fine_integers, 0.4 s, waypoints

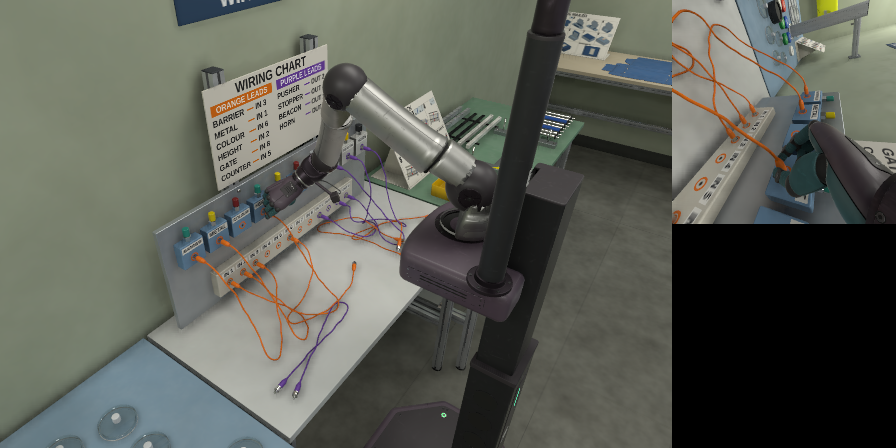R 624 71 238, 63 1 -77, -1 100 0, 1, tips 15 35 124, 17 59 125, 7 45 63, -10 42 56, -22 42 51. Base. Camera -252 930 1055, 49 -66 -58, -81 -59 0
62369,7150,23810,-122,24556,82,140,1547,3517,12353,1694,5861,12524,685,4452,6306,-966,4203,5604,-2187,4198,5081,0,0,0

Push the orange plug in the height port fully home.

62818,7011,24248,1,24915,44,0,1833,5727,11452,2016,3463,11418,685,4471,6280,-974,4230,5562,-2161,4204,5041,-2,4,-1
